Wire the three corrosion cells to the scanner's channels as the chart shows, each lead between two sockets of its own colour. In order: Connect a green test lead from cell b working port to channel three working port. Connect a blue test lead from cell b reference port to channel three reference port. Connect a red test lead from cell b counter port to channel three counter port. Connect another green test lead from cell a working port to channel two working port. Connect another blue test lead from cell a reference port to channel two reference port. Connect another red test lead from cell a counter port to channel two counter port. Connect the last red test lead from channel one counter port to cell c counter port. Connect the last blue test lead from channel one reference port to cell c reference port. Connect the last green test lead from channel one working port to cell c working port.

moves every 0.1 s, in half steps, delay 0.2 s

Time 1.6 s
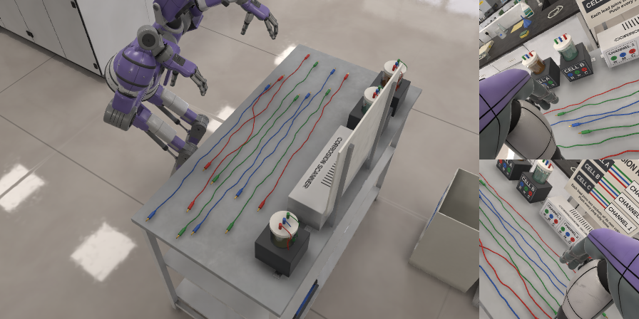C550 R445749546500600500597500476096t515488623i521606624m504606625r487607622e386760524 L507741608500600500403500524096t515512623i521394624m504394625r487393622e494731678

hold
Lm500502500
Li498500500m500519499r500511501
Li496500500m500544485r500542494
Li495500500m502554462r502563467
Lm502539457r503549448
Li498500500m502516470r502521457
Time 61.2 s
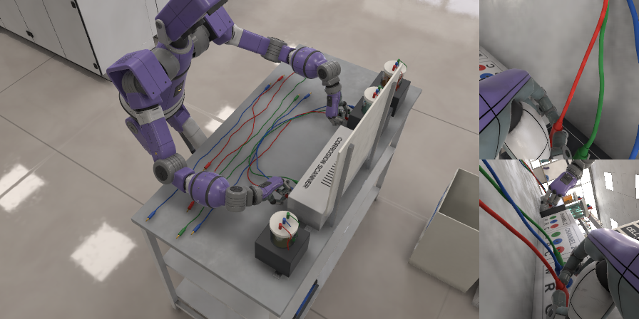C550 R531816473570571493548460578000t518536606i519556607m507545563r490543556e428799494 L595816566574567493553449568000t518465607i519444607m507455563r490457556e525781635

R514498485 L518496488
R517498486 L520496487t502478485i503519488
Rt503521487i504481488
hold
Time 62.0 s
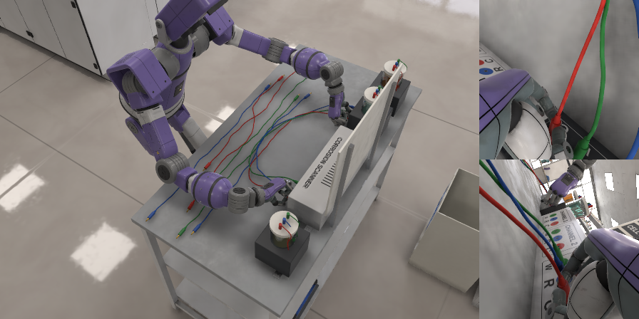C550 R532816472570571493548460578000t519537605i519555606m507545563r490543556e429799494 L597816565574567493553449568000t520462603i520443607m507455563r490457556e525781633

R496494498t500499500i500499500 L495494496t499500499i500500501
R493494500t500499500i500501500 L494494499t499501500i500499500
R493492500t500499500i500501499 L493492500t499501499i499498499
R491480504t500498501i500501499 L489482502t500501499i500498499
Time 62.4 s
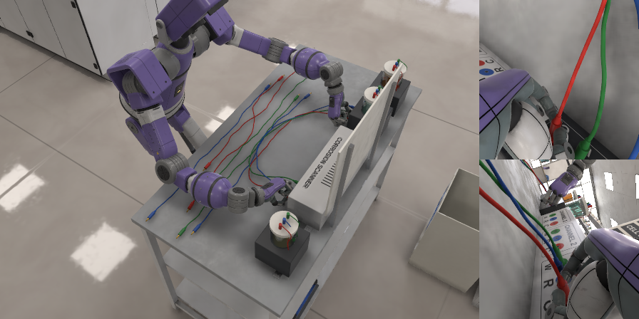C550 R532816472570571492548460578000t519535605i519556607m507545563r490543556e428799494 L596816565574567492553449568000t521464604i520443608m507455563r490457556e525781634

R484466508501500502500t499495499i499505499m500500502r500499501 L484468508499496503500t499504499i499495499m500501502r500501502
R474454518502504503500t498494499i499507500m500499506r500498505 L478456517496486505500t498505501i499495500m500501505r500501505
R462448523506510505500t498495500i499505501r500497507 L470450523491474508500t498504502m500502507r500502506
R440450522511524509500t499500501m500500506r500498506 L460452530485462513500t498502502m499501507r500501506
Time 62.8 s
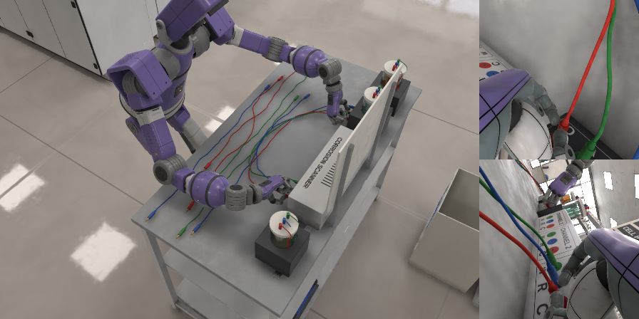C550 R530812473570571492549460578005t519532606i518559606m507545563r490543556e426799494 L594812566574567493552450569004t520466604i519439607m507455563r490458556e525780636

R417460513515536514500i500501501m500500506r500499505 L451460535481454515500m499500506r500501505
R400474498516542516500r500500503 L445472540481452518500i499500501
R389486483518544516500 L440484540481452518500e473502557
R386494471520546518500e409506519 L440492543481450518500m500500501
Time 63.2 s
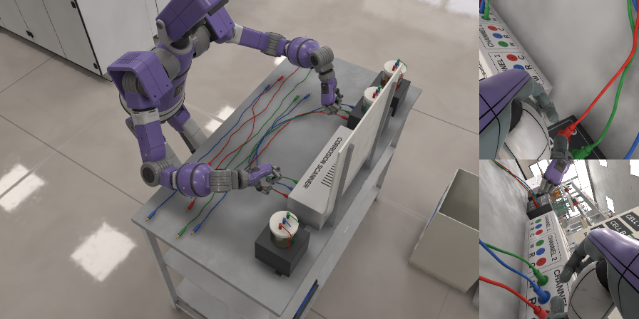C550 R517802477563577486564459565010t518529606i518564607m507544571r490540564e412803494 L586802572568573505535461585009t518470606i518436607m506457572r490460564e523780645

R384498465519548521500m500500501e417502520 L438496544478448517500
R386502464518546519500e424498523 L440498543478450517500
R385504462518548519500e429496524 L438502544481450518500
R388506460519548521500e438494523 L438504544481450518500
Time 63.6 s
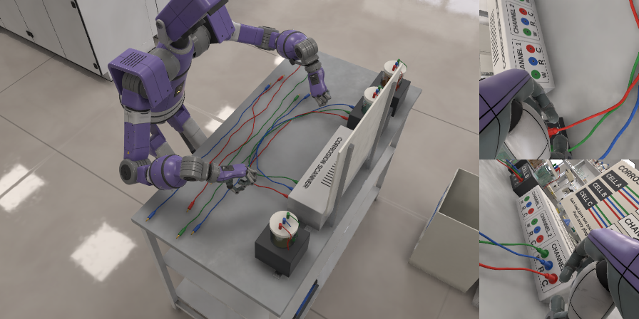C550 R492800471546586478586462534010t518529606i518565608m507544574r490540566e393804497 L572800582555582515506478597009t518470606i517435608m506457574r490460566e516780657

R389510457519546521500e444492521 L441506545481450518500e448520538
R389514457519546521500e450492522 L442510547481450518500e441528530
R389518454519546521500e457492519 L443514548481450518500e435534525
R395524453518546519500 L450520551481450518500e426538519
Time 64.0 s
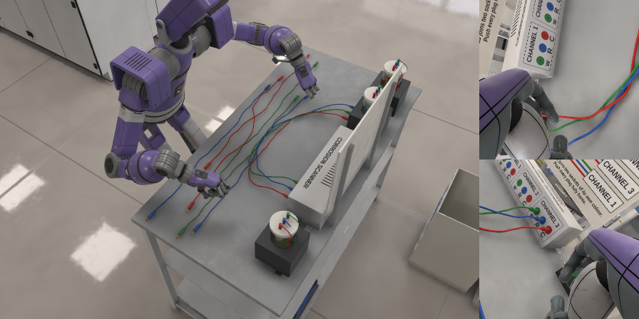C550 R467802463526594478596473498009t518530606i518565608m507544574r490540566e378803503 L558801592537591519471492595009t518470606i517435608m506457574r490460566e505783667

R404530451518546519500 L456528556481448518500e417542513
R422536456516538516500 L471536556482450517500
R439538459513532515500 L484542552482454517500
R458536466511526512500 L496540541486462515500
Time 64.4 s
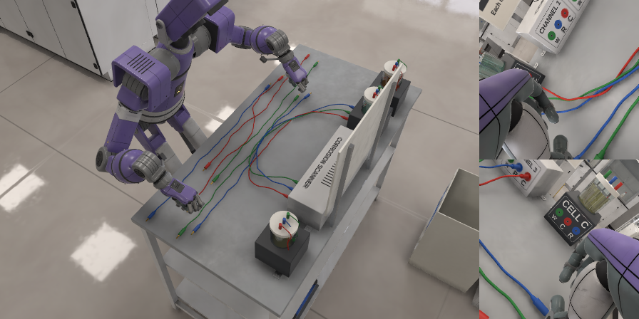C550 R444806454507599485592488463009t518530606i518565608m507544574r490540566e370802507 L547805603519597515439500579009t518470606i517435608m506457574r490460566e489791672

R472532473508520509500 L506536530488470511500
R487520487503510505500 L506522515495482506500
hold
R500500500
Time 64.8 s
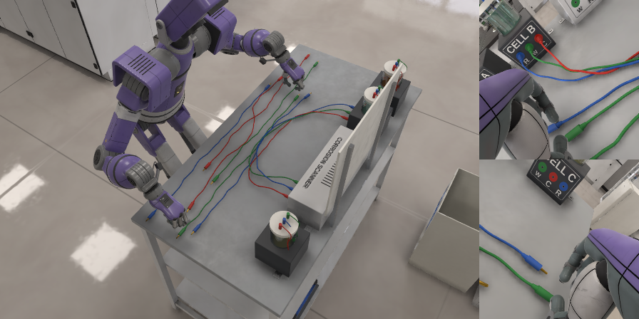C550 R434814447497600493584499445009t518530606i518565608m507544574r490540566e369801508 L545814612505600507419500559009t518470606i517435608m506457574r490460566e476797671

hold
R502502499 L502502499499500498500
R507510500 L506512491496500493500
R512518499 L508526483492500488500
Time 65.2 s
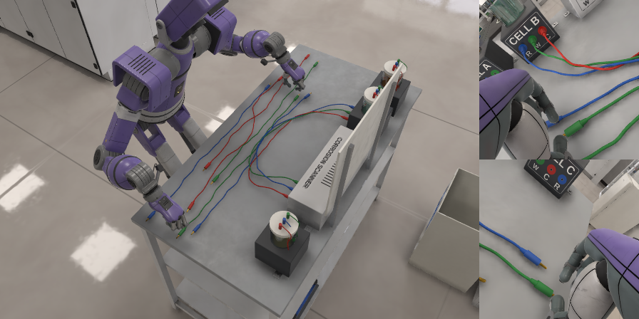C550 R433815447496600493583500444009t518530606i518565608m507544574r490540566e369801508 L545815612504600507417500556009t518470606i517435608m506457574r490460566e475798670

R516526499 L510538479490500485500
R518532498 L508544480490500482500
R516534499 L505540487
R513534498 L500534493
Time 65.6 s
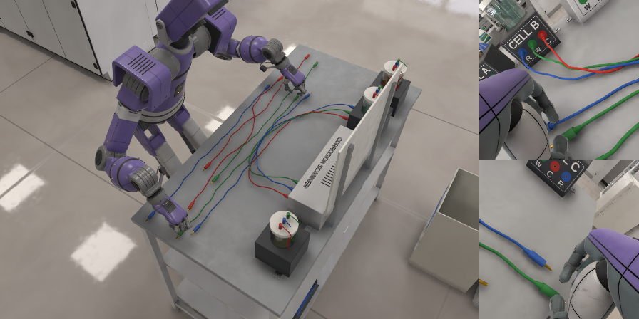C550 R436819446495600493583500444009t518530606i518565608m507544574r490540566e370802508 L547821609513599501417510556009t518470606i517435608m506457574r490460566e470801668

R510532500 L494520502
R506526501 L488510508502500503500
R500520500 L492510506507500514500t500501501
R500514500 L498512501513500523500
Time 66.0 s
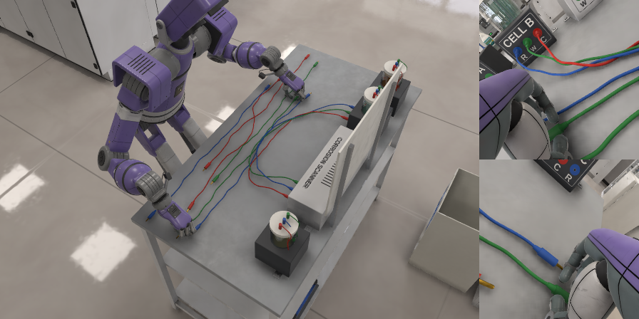C550 R438826446495600493583500444009t518530606i518565608m507544574r490540566e371804510 L547826608516599499418513555009t518470606i517435608m506457574r490460566e464803666

L503508501511500517500
R501508502 L500506500
hold
Lt500501501
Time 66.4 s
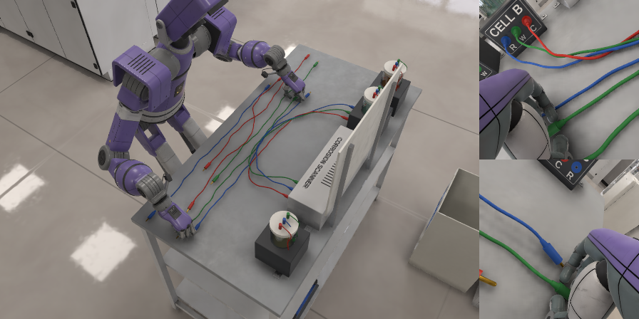C550 R438827446496600493583499444009t518529606i518564607m507544574r490540566e371804511 L546827608505600506417501556009t518470606i518436607m506457574r490460566e471802666

Ri499501502
hold
Rt500505500i500496501 Lt500496500i501504501
Lt500495500
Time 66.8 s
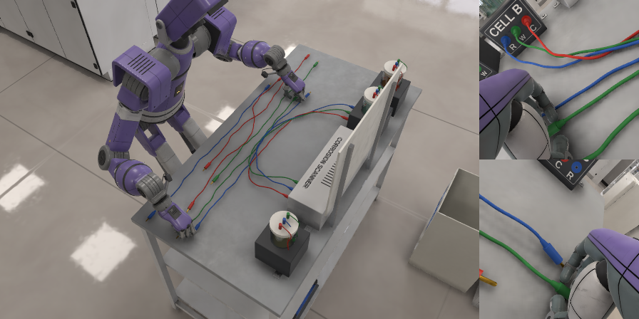C550 R438827446496600493583499444009t517530606i518564607m507544574r490540566e372804511 L546827608505600506417501556009t518470606i518436607m506457574r490460566e471802666

Ri500496501 Li501504501
R498504501i500496501 L498504501i500504501
R498502501t500501500i500496501 L498500501i500504501
R499498503t500502500i500498500 L497498499t500499500i500505500
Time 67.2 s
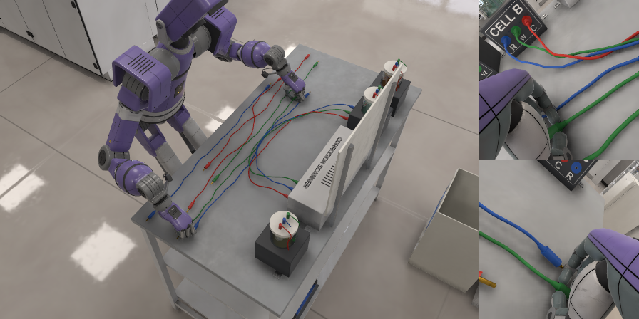C550 R439827446496600493583499444003t518534606i518560607m507544574r490540566e372804511 L546827608505600506417501556003t518466606i519439608m506457574r490460566e471802666

R502492503t501505497i501495497m500500499r500500499 L498490497t500500499i500503499
R504480507t502513492i503487492m500500497r500500497 L497480495t501490494i502511494m500500498r500500498
R511464512500494500500t503520487i504481487 L499466491499506498500t502481488i504518488m500500497r500500497
R520452515499484498500t502518488i504482488m500500497r500500497e506492477 L502454484499516498500t503478486i505520486m500500497r500500497
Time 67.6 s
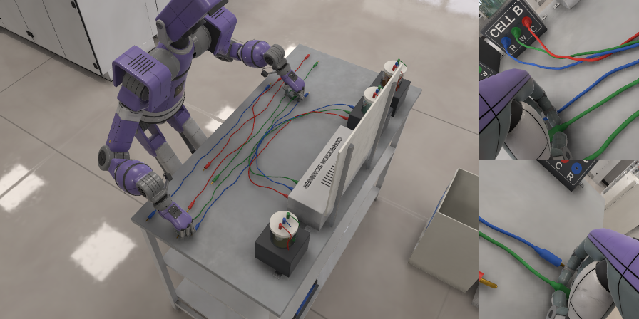C550 R439826446496600493583500444000t518536606i518558607m507544574r490540565e372804511 L545826608505600506417500556001t518466606i518442608m506457574r490460566e471802666

R531442517499474496500t502519488i504481487m500500497r500500497 L508442480496526498500m500500497r500500497
R544432518498464494500t502519489m500500497 L522432475495536496500t503480488m500500497r500500497e561474507
R558426518496458493500m500500497r500500497 L534426472495544496500m500500497e575466504
R571424519496454491500i504480487m500500497 L547426470493548497500m500500497r500499497
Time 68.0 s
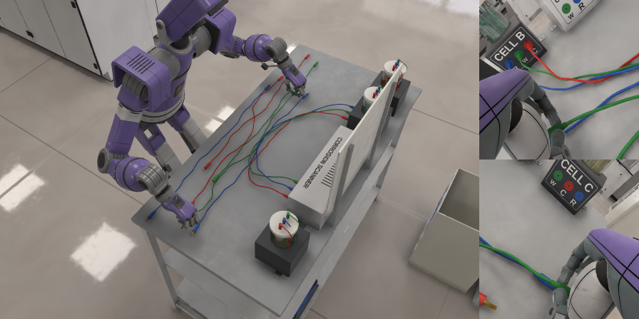C550 R444815450499600492590497456000t518537604i519557607m507544569r490540561e372802506 L546815604507600504426503567000t518463605i519443607m506457569r490460561e478799668

R574428517496452491500m500500497r500501497 L556430472492548496500
R574436513497454492500 L557436473492546496500m500500497r500499497
R566448511497462492500m500500497 L552446477494538495500
R556456508497468492500i505480486m500501498r500501499 L548456482495532496500
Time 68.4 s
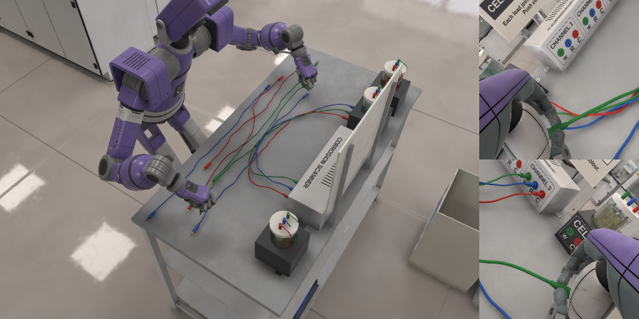C550 R459800454507599489599491489000t518537605i519557608m507544566r490541557e378795492 L557800598510599497453508588000t518463605i519443608m506457566r490459558e496790668

R539472505498478494500 L535470488496524498500m500499499r500499499
R518486502
Rt502518489i504481486m500501499r500501499 L503496498
Rt502513493i503485490
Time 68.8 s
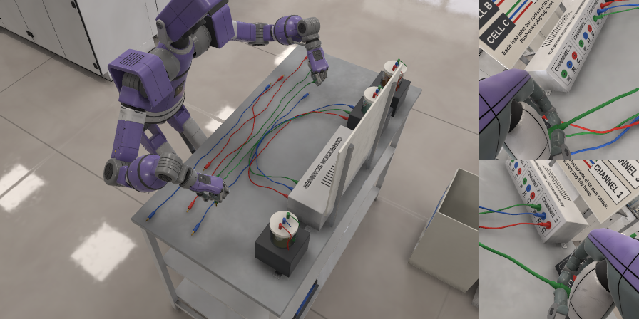C550 R470792455513599489599488510000t518537605i518557608m507545563r490542556e387790483 L566791594511599492473511596000t518463605i519443608m506456564r490458556e508782665

Rt501509496i502489493m500501498r500501499
Rt501507497i501490494 L500502500
B501504500
Rt501508496m500499501 B503510500
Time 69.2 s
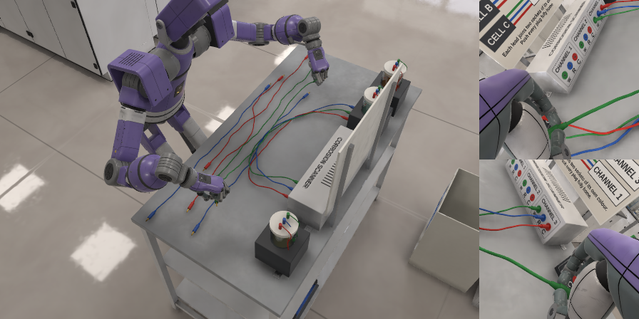C550 R470791455514598490599487509000t518537606i518557608m507546562r490543555e387789483 L566791594511599491473511596000t518463605i519443608m506456564r490458556e509782665

B505516500
B506522500
B508527500
B509530500
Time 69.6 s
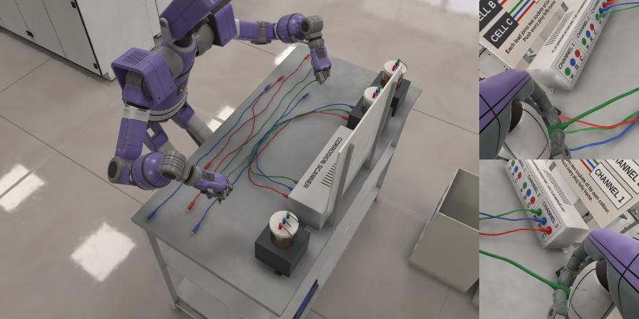C550 R474791458514598490599487509000t518536606i518557608m507545562r490543555e390790485 L569791597512599491473511596000t518463605i519443608m506456564r490458556e511782667

B510533500
B511536501
B511536501
B510535500
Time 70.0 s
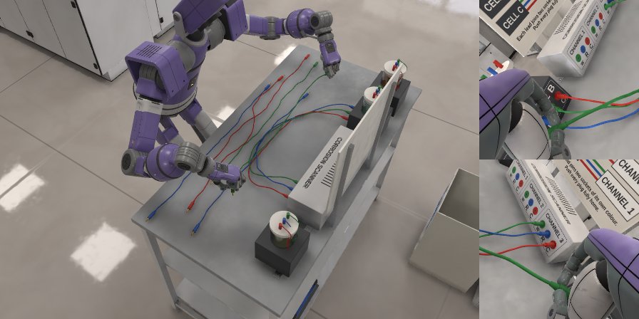C550 R486791468514598490599487510000t518536606i518557608m507545562r490543555e403790496 L582791607511599491473511596000t518463605i519443608m506456564r490458556e525782678

R500500500500498500500 B510533500
R500500500 B509530500
B508527500
B507523500
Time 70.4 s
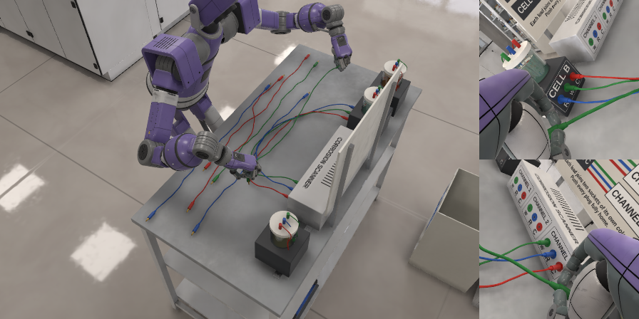C550 R497791477514598490599487510000t518536606i518557607m507545562r490543555e413790503 L592791616511599491473511596000t518463605i519443608m506456564r490458556e534782686

B505517500
B503511500
hold
hold
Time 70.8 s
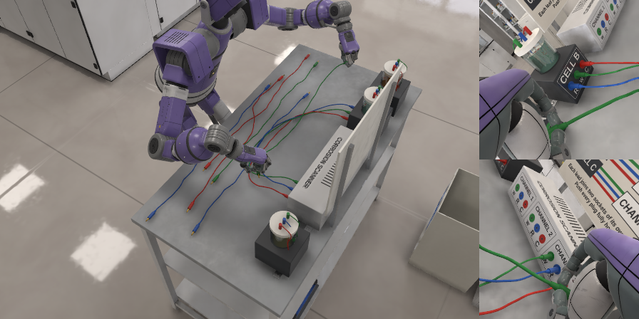C550 R505791483514598490599487510000t518536606i518557607m507545562r490543555e421789510 L600792622511599491473511596000t518463605i519443608m506456564r490458556e542782692

hold
hold
hold
R518506517499492498500 L506512494499512498500
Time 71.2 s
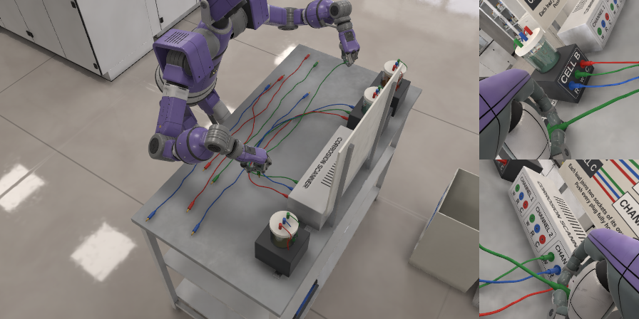C550 R504791483514598490599487510000t518536606i518557608m507545562r490543555e422789510 L600791622511599491473511596000t518463605i519443608m506456564r490458556e543782693

R536512531498482497500 L511524488496524498500
R552518545497472495500 L517534482495532496500
R560520553497468495500 L518536480495536496500
R570526564497462492500 L518536480495538496500
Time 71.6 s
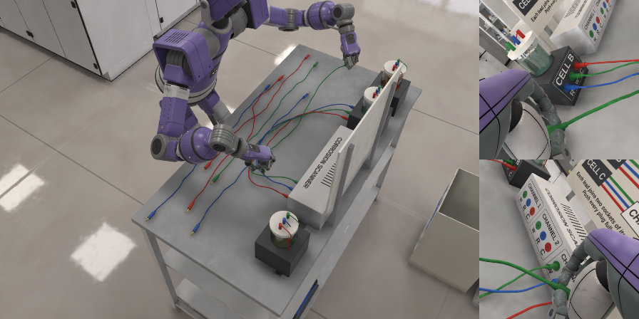C550 R509793487516598490597486519000t518536606i518557608m507545562r490543555e424790511 L601795620511599488484513598000t518463605i519443608m506456564r490458556e543783691

R576530567497460492500t501509495i502489493r500500501e560520510 L517534482495536496500
R583534569497456492500t502512494i503487491e569522513 L517536482495536496500
R586538570496454491500t502514493i503486490e573518516 L518538480495538496500
R579540563494458492500t502516491i504484488e569514516 L521536481495536496500
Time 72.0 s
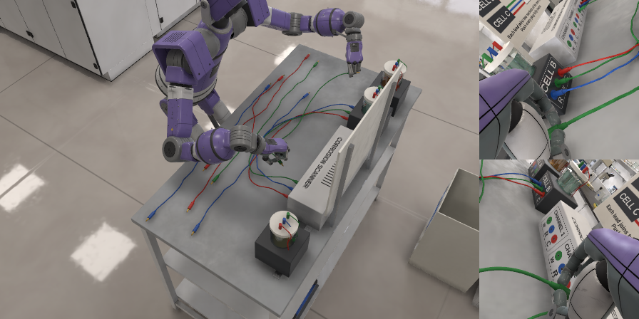C550 R525799501523597493587482546000t518536606i518557607m507545562r490543556e434793511 L605802616510598482512517598000t518463605i519443608m506456564r490458556e548784685

R572542557496462493500t502518490i504482487 L519534482495536496500
R564542544498466494500t502519488i504480485 L518534483497534495500
R553540532498472494500t503519488 L518530483497532495500
R539536522498478494500 L514524485497528495500
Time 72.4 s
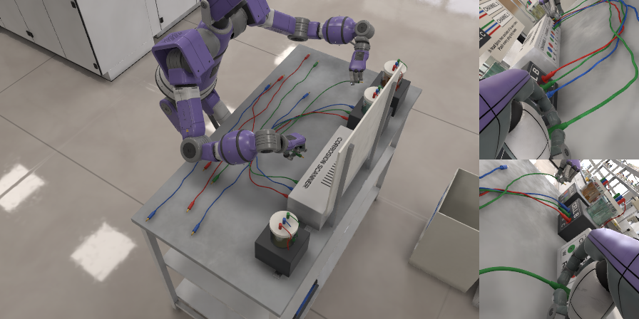C550 R542808514529596498568480571000t518537605i519557607m507545562r490543556e449796515 L609810612507597476538520590000t518463605i519443608m506456564r490458556e553784675

R527530511498484497500t503519489 L512518489498522497500
R515518504499492498500 L506510494499512498500
hold
R498500501499500498500t502517490i504482486 L500500500
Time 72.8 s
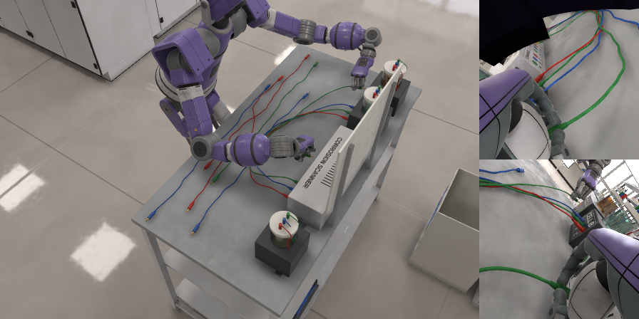C550 R550815518532595502556479580000t518537605i519557607m507545562r490543556e458797517 L612815609504596472555521581000t518463605i519443608m506456564r490458556e559781665

Rt502513493i503485489m500501499r500500499
R499500498500500500500t501509497i502489493r500501498
Rt501507497i502490494r500500499
hold
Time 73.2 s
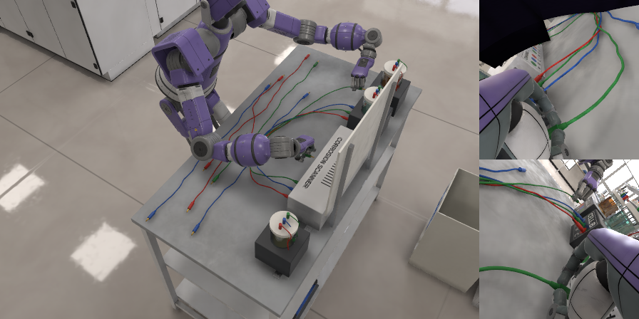C550 R550815518533594502555479581000t518537605i519557607m507545562r490543555e458797517 L612815609504596472555521581000t518463605i519443608m506456563r490458556e559781665

Rm500499501
hold
hold
hold
R499500498
